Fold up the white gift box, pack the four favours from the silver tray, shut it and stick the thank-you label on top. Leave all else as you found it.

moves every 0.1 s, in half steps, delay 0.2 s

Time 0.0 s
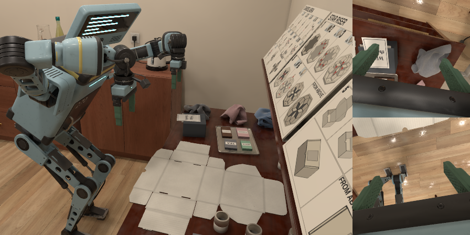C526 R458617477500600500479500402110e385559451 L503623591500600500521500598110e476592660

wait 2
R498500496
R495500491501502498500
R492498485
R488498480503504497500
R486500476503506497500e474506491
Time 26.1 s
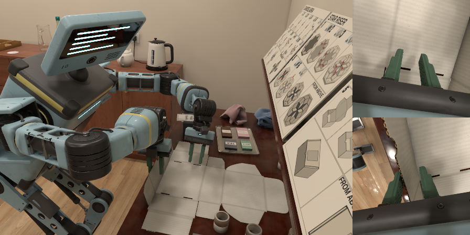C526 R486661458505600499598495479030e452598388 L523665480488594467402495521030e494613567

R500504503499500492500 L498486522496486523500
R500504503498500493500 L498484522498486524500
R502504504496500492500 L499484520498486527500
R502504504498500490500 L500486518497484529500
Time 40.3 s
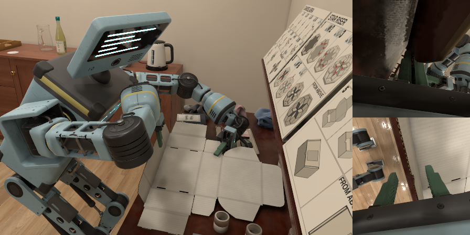C526 R482642472517598510596486478050e475590389 L543658482445522420495403477003e515615566

R480512415491500514500
R477512415491500514500
R475512414491498514500
R477514415494498513500
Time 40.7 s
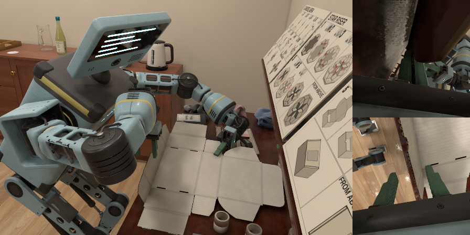C526 R478644455507600504598494479050e467591377 L543658482445522420495403477003e515615566

R481518419497500510500
R481518426498500509500e434520448
R480516431499500507500
R480516439501500506500
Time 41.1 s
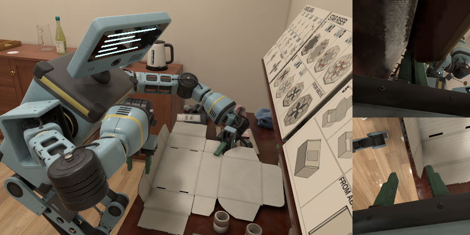C526 R473647437498600501598502480050e455597364 L543658482445522420495403477003e515615566

R483522449501500506500
R486528457
R491532464
R495526475
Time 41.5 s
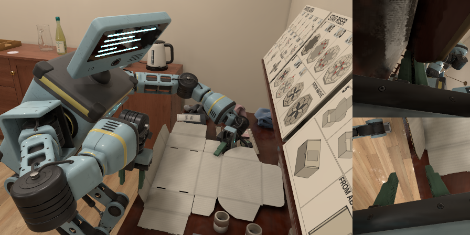C526 R469650426494600502598506480050e441602355 L543658482445522420495403477003e515615566

R496514489
hold
hold
hold
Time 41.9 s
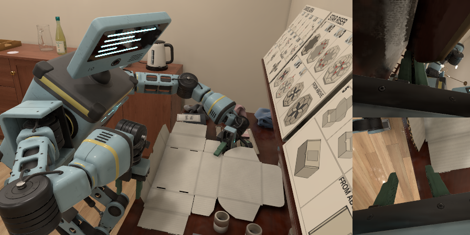C526 R468656420494600502598506480050e434605352 L543658482445522420495403477003e515615566

L500496500499502492500
L498492499497504485500
L497490497497504479500
L497490497497506479500
L497490497497506479500
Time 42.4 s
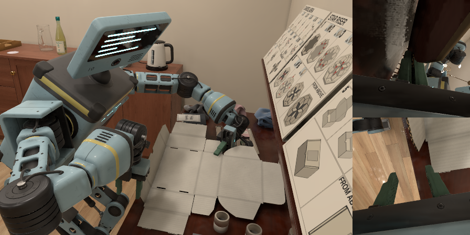C526 R468656420494600501598506480050e434605352 L543657482445524420490403478003e515614566

L497492497498506477500
L498492499499506476500
L500492497498506475500
L501494498496508473500
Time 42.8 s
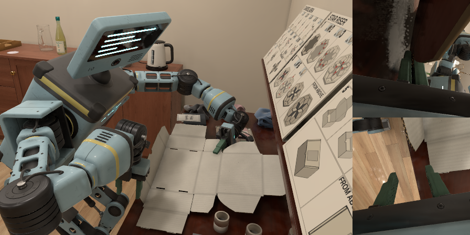C526 R468656420494600501598506480050e435605352 L542655482446529421475405482003e514611568

L503496500496508473500
L500494500496508471500
L500494500497508469500e498478509
L500492500496508468500
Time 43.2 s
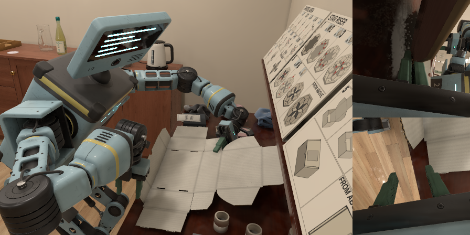C526 R468656420494600501598506480050e435605352 L543653481448535422458410488003e514609569

L500494500496508468500
L499492502494508466500
L499494502495508465500e493480518
L497498503494508464500
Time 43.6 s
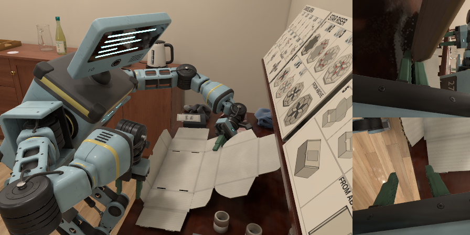C526 R468656420494600501598506480050e435605352 L542651481452541422439421496003e513606572

L497500503491508464500e492486522
L497502503491506464500
L497500503492506462500
L496498502492506462500
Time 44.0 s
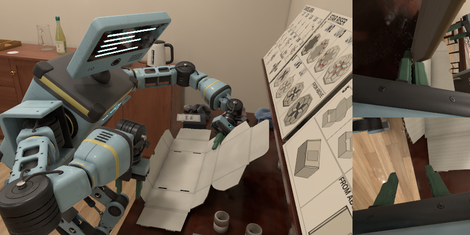C526 R468656420494600501598506480050e435605352 L542650481458545421424435503003e512604577

L496502502492506462500
L496502502492506462500e489492525
Re498492499 L496502502494506464500
L495502503494504464500
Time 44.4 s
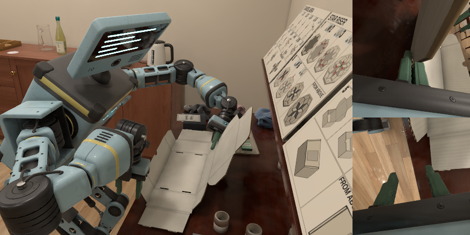C526 R468656420494600501598506480050e435605352 L541650482466548419411457512003e510603582

L493502505492504462500
L492504504493504465500
L493504502494504466500e488500524
L493504502494504466500
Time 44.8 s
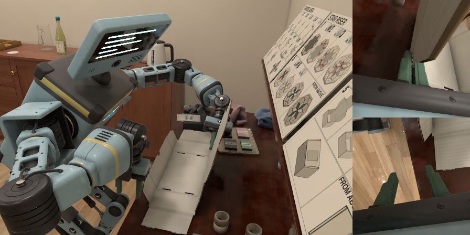C526 R468656420494600501598506480050e434604352 L539650482475550417403482518003e508604588

L493504502494504466500e489498519
L495506503496504468500
L496504502497502469500
L496506502497502472500
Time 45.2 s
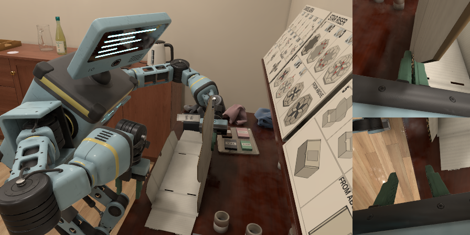C526 R468656420494600501598506480050e434604352 L538651483484550415403507522003e505605593

L494504501496504473500
L494504501496504473500
L496504502498502475500
L497504500499502476500
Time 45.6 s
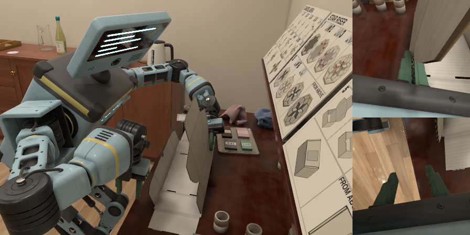C526 R468656420494600501598506480050e434604352 L536652483493548413408531524003e504607596

L497506500498502477500
L495506503498502477500
L493506505498502477500
L493506505497502479500e493504512
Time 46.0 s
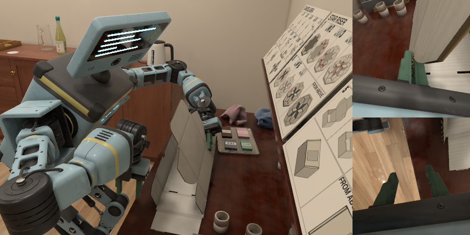C526 R468656420494600501598506480050e434603352 L535652483498546411414545525003e502608599

L495506503498502480500
L496504502500502487500
L500500500
hold
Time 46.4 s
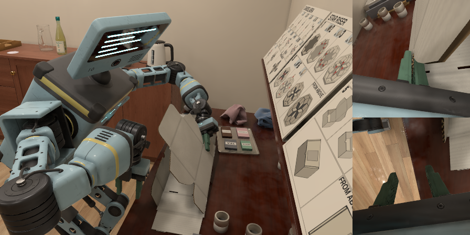C526 R468656420494600501598506480050e434604352 L534654484504542410424559525003e500611601

hold
L500500500501498498500
hold
Le501490498
